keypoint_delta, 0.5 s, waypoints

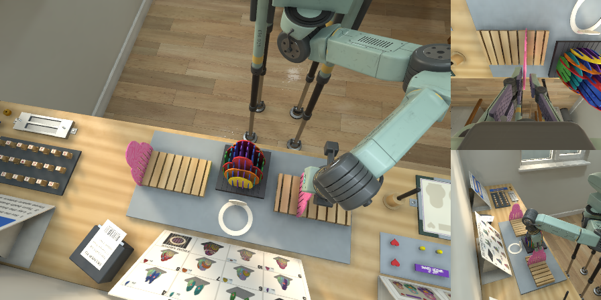R 181 651 170, 5 97 24, -98 0 21, 14. Camera 1650, -5 92 38, 100 6 0

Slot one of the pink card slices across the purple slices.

R500500500486500503513500497
